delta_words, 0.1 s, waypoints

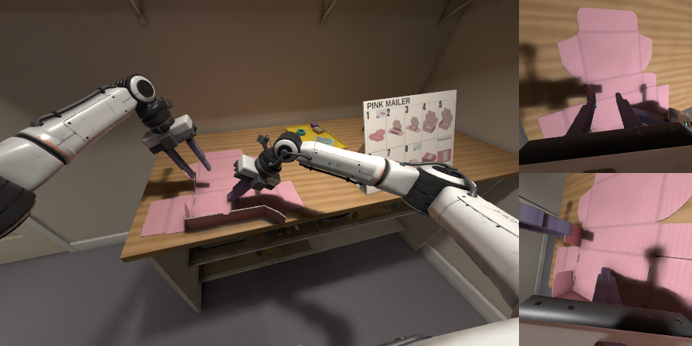R -92 421 380, -62 78 9, 78 59 21, 0. L -196 354 438, 32 94 8, 92 -33 21, 49. Base. Head -14 40. Camera 1258, 0 64 77, 100 0 0

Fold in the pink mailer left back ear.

R right 1 down 17 near 5 tipnear 1 tipright 2 L right 13 down 21 away 4 tipright 4 open 1 B500500501
